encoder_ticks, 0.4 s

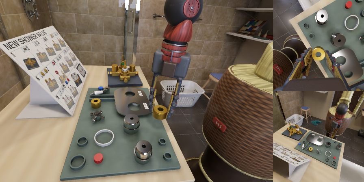R joints 3 3 43 108 1 25 -63, 455 -16 105, 1 0 -100, 87 -50 1, 45. Torso joints 258. Camera 631 310 372, -23 -83 -51, -97 22 8
2077,2079,2539,3279,2058,2334,1327,45,258

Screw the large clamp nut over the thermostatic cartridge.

2140,2053,2499,3275,2056,2410,1177,39,258
